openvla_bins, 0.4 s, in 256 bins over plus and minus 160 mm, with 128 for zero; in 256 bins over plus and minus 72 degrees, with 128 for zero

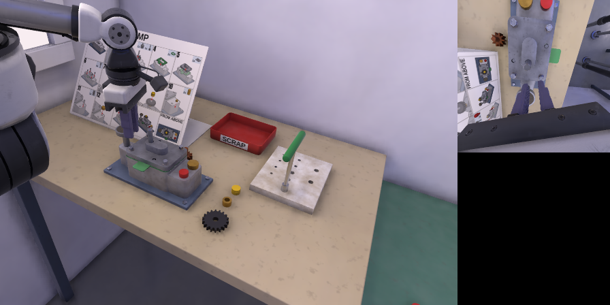R -226 -53 718, -7 81 58, -15 56 -81, 19. Base. Camera 517, 7 -81 -58

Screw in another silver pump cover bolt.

127 121 135 133 68 85 43 128 128 128
